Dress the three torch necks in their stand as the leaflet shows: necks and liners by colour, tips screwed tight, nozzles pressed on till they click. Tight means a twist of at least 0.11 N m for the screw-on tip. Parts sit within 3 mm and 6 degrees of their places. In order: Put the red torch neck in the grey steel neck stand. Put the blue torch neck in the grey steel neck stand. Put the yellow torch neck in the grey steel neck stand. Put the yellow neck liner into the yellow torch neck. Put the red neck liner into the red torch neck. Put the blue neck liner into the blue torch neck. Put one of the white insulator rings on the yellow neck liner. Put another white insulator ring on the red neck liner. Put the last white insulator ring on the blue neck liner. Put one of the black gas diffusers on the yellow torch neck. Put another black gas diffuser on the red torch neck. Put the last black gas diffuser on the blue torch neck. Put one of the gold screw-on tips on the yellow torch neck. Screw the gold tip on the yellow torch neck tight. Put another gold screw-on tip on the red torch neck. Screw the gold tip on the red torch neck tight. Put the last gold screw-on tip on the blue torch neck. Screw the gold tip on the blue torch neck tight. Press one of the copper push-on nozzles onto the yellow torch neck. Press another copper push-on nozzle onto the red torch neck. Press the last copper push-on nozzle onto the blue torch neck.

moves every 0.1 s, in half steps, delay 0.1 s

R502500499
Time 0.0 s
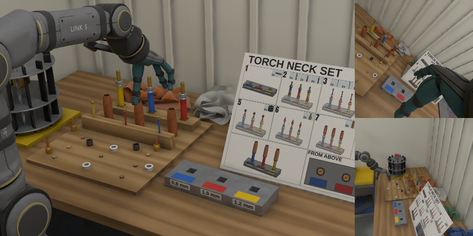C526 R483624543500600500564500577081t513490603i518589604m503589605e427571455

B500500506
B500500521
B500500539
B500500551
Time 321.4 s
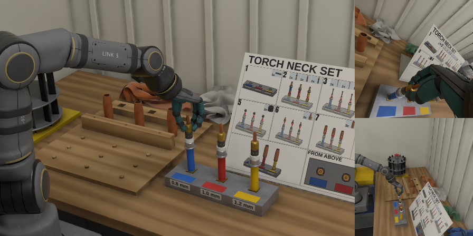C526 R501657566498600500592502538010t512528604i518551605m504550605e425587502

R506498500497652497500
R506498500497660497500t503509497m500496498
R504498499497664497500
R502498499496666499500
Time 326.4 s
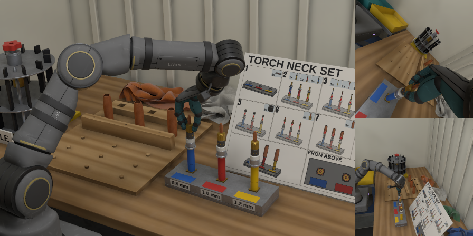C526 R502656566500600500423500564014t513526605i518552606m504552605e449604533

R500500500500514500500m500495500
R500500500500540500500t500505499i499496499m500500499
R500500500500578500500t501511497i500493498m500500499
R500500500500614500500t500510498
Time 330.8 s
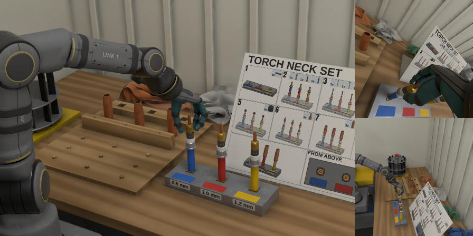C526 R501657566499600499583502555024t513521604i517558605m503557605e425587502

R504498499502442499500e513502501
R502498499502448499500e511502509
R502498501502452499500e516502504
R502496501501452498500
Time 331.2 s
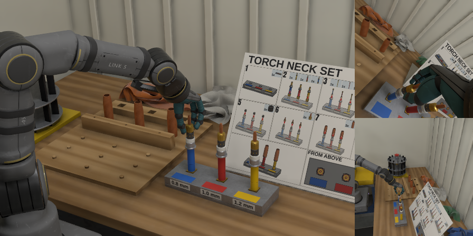C526 R502657566499600500559500581023t513522605i517558605m503557605e427587501

R502496501499444498500
R502498499500414500500
R502502499498382501500e649562415
R504504499500356500500
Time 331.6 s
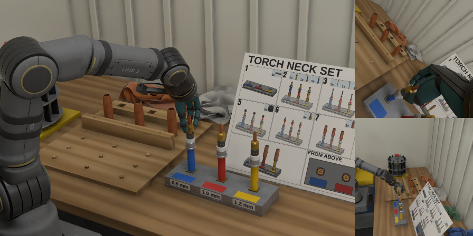C526 R502656567500600500532500595023t513522605i517558605m503557605e434588496

R505508496500342500500
R505508496500338500500e658614522
R505508496499348502500e629606560
R504506499499390502500
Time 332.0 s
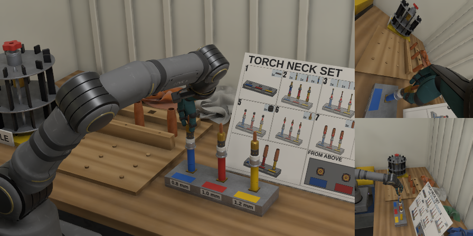C526 R502656566501600500444500583023t513522605i517558605m503557605e465607490

R502504499499436502500
hold
hold
hold
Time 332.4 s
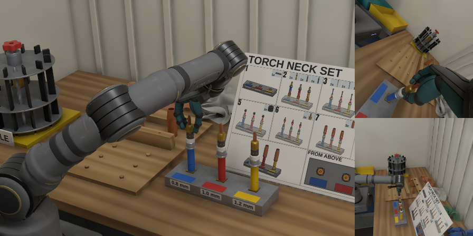C526 R502657566500600500423500564023t513522605i517558605m503557605e470612496

hold
Rt499503500i500498500m500497500
Rt499505500i500496500m500495500
hold
Rt500505500i500496500m500495500
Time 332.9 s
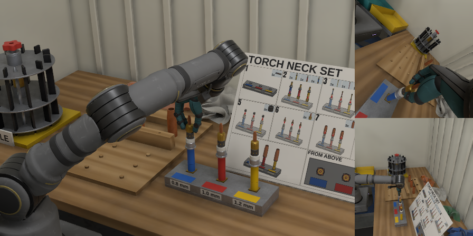C526 R502657566500600500423500564016t512525605i517555605m503553605e470612496

Rt500505500i500496500m500495500
Rt500503500i500496500m500495500
R500500500500506500500t500502499i501500500m500499500
R500500500500530500500t501506498i500498499m501499499
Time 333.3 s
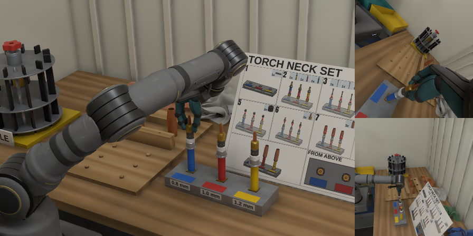C526 R502657566500600500424500565012t512526605i518553605m503550606e470612496

R498500501500560500500t501511496i500496498m501498498
R499498502499600498500t501512496i499493498
R498498501500630500500m500496498e387410453
R499498502500650500500t502510497
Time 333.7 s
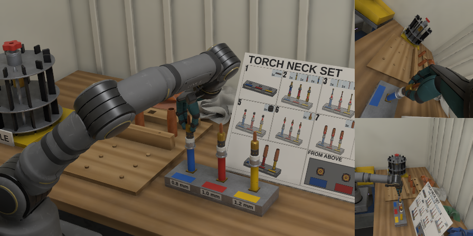C526 R502656566500600499456501590011t512529604i518553605m504551605e462604489

R500500500502654499500
R500502500502632499500
R502502499500604500500
R502502499500578500500
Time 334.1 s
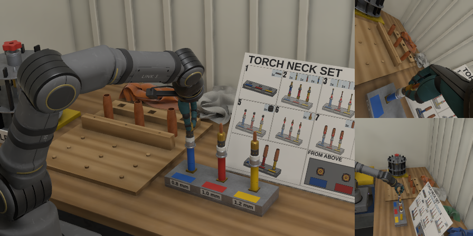C526 R502656566500600500526500597011t512529604i518552605m503551605e440591492

R502500499500566500500e399470591
R502502499500562500500t503509497i500495498
R502504501498582501500
R502502501498612501500
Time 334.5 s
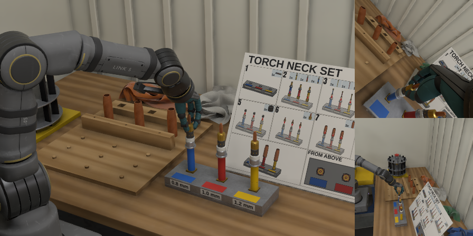C526 R502657566499600500558501581011t512528604i518552605m503551605e424587507

R501498504499638498500
R501496504499654496500t502510497i499494498
R503498503501660496500
R503500503499662498500
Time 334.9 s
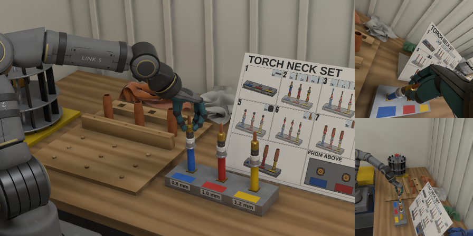C526 R502656567499600500598501520011t513528604i518552605m503551605e402601539

R504502501499664498500
R504502499498666499500e558646612
R504502499498666499500
R501502498496666499500
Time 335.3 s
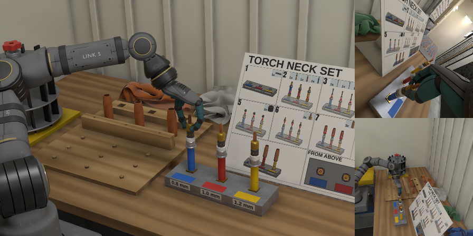C526 R502656567500600502579501439011t513528604i517552605m503551605e406625559

R501502498496650501500
R501500496496630501500
R501498496498592501500
hold
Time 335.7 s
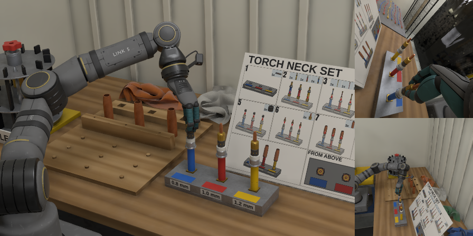C526 R502657567501600500525500403011t513528604i517552605m503551605e421631563

R499498498501524502500
Rt502509498i500495499
Rt502507498i500496499m500497499
hold
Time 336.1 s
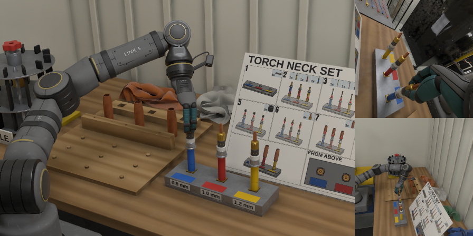C526 R502657567500600500509500400011t513528604i518552605m503550605e428631562

R502498499500500500500t501506498i500497499
R502498499500498500500t501503500i500498500m500499500
R502498499500494500500t499500500i500501500m501500500e493490498
R500498500500460500500t500499500m500501500e453474496
R500498500500414500500t500499500i500502500m500502500
R498498501500370500500t500498500i500502500m500503500
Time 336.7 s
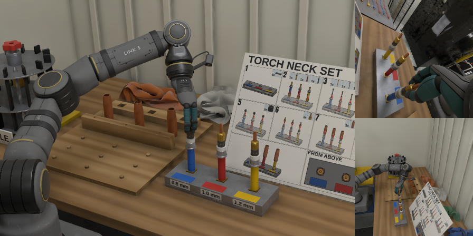C526 R503657567500600500517500402014t512526605i518554605m503552605e423628562

R498498499500346500500t500496500i500504500m500504500
R498500499499336498500i500503500
R499500496499334498500i500501500e403388405
R499502496499332496500t500498500m500502500
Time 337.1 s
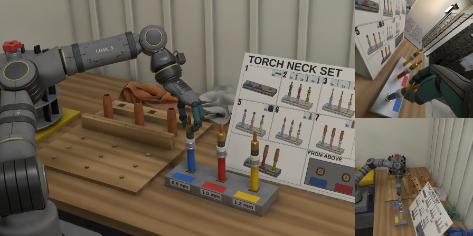C526 R502656567499600501581502442021t512523605i518557605m503555605e404616554

R499502496499332496500
R499502496499332496500
R501504496499334498500i500501500m500501500
R501506498499334498500
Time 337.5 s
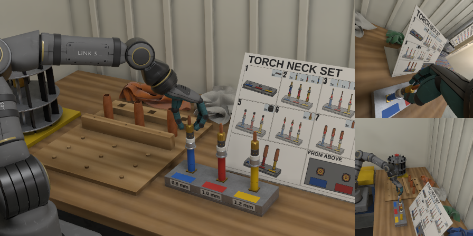C526 R502656567499600500599501515023t512522605i518557605m503557605e403598535

R504508499500334500500
R504508499502332499500
R504504499502332499500
R505502496504332499500
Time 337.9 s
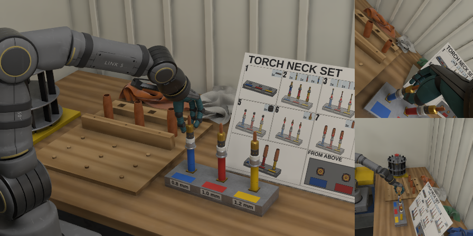C526 R501656567500600499542501591023t512522605i518558605m503558605e435588498

R505500495502332501500e688600444
R507502494501332502500
R507504494500334500500
R505506496498368501500
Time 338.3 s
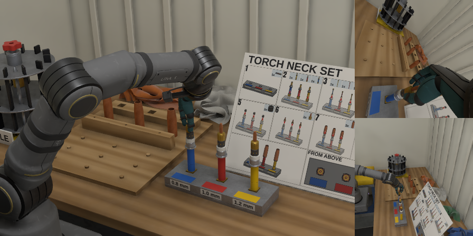C526 R502656567501600500456500590024t512522605i518558605m503558605e462604492

R505506496499416502500
hold
hold
R499498498
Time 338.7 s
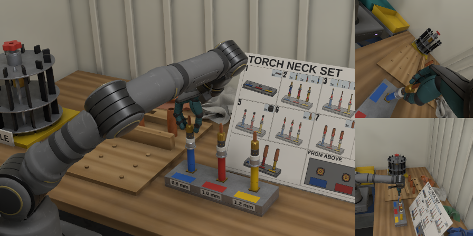C526 R502657566500600500420500560024t512522605i518558605m503558605e470612498

hold
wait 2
R500498500
R498496501
hold
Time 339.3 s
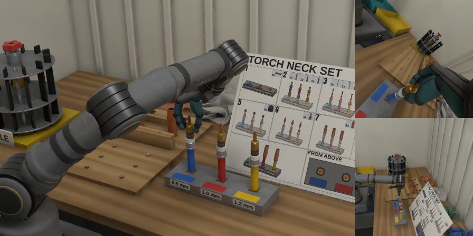C526 R502657566500600500420500560024t512522605i518558605m503558605e470612498

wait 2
Rt500502500m500499500
Rt500506500i500496500m500495500
hold
Rt500505500i500496500m500495500
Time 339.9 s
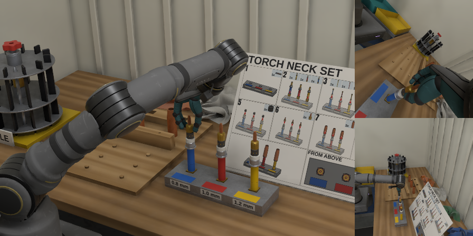C526 R502656566500600500420500560019t512525605i518556605m503555605e470612498

Rt500505500i500496500m500494500
Rt500501500i500496500
Ri500495500m500500499
R501500502499520498500t501505499i500499500m500498499
